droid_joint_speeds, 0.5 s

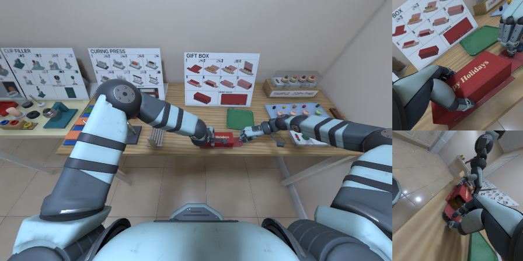R joints 108 53 35 86 5 -50 -120, 478 -244 20, 1 26 -97, 4 96 26, 4, tips 12 27 104, 13 51 106, 6 37 61, -9 34 56. L joints 112 -4 51 102 38 26 16, 484 -88 30, -2 -31 -95, -100 5 0, 58, tips 14 -4 105, 17 -75 105, 3 -75 105, -11 -75 102. Torso joints 684. Base. Head 0 54. Camera 127 -2 607, 58 0 -82, 0 -100 0

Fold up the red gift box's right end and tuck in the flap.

[0.00, -0.02, 0.01, 0.04, 0.00, 0.04, 0.03, 0.95, 0.000, 0.000, 0.000, 0.000, 0.000, 0.000, 0.000, -0.002, 0.002, 0.000, 0.000, 0.000, 0.00, 0.00, 0.00, 0.00, 0.00, 0.00, 0.00, 0.46, 0.000, 0.000, 0.000, 0.000, 0.000, 0.000, 0.000, 0.000, 0.000, 0.000, 0.000, 0.000, 0.000, 0.000, 0.000, 0.000, 0.00, 0.00]
